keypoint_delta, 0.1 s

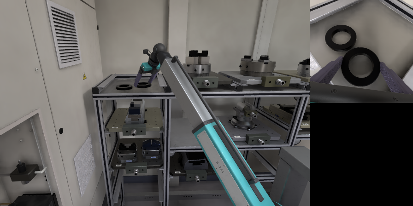R -81 237 1078, -40 80 45, 75 0 67, 110. Camera 675, 0 33 94, 100 1 0

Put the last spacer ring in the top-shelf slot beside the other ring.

R500513498508500508493500495
